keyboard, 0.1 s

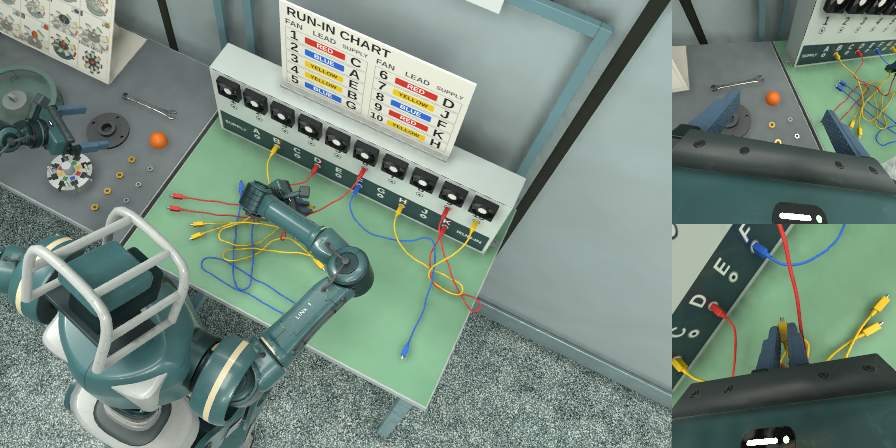R -11 1510 754, 54 79 29, 37 8 -92, 11. L -529 1383 898, 70 53 48, 57 0 -82, 110. Base. Camera 1593, 4 90 43, 100 -4 0

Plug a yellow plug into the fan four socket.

R> a11 r14 s7 q4 j3 x11
